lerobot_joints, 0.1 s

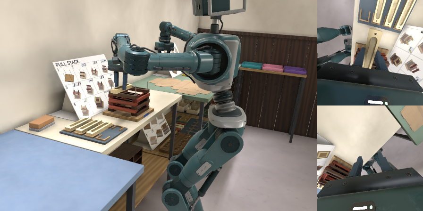R joints 114 86 -91 133 -73 106 -79, 292 -333 232, 1 -1 -100, -79 -62 0, 45. L joints 90 38 -81 107 92 -99 -36, 431 138 176, 0 1 -100, 97 -26 0, 30. Torso joints 363. Base. Camera 108 1356 493, 11 -95 -30, -99 -13 6
{"right_j1.pos": 113.8, "right_j2.pos": 85.9, "right_j3.pos": -90.9, "right_j4.pos": 132.8, "right_j5.pos": -73.3, "right_j6.pos": 105.5, "right_j7.pos": -78.9, "right_grip.pos": 41, "left_j1.pos": 90.0, "left_j2.pos": 38.3, "left_j3.pos": -81.5, "left_j4.pos": 107.0, "left_j5.pos": 92.3, "left_j6.pos": -98.6, "left_j7.pos": -36.0, "left_grip.pos": 27, "t1.pos": 363.2, "forward.pos": 0.0, "left.pos": 0.0, "turn_left.pos": 0.0}

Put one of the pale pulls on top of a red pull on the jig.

{"right_j1.pos": 113.9, "right_j2.pos": 85.9, "right_j3.pos": -90.8, "right_j4.pos": 132.7, "right_j5.pos": -73.1, "right_j6.pos": 105.7, "right_j7.pos": -79.0, "right_grip.pos": 41, "left_j1.pos": 92.9, "left_j2.pos": 30.5, "left_j3.pos": -81.7, "left_j4.pos": 105.2, "left_j5.pos": 95.0, "left_j6.pos": -99.0, "left_j7.pos": -29.7, "left_grip.pos": 18, "t1.pos": 362.0, "forward.pos": 0.0, "left.pos": 0.0, "turn_left.pos": 0.0}
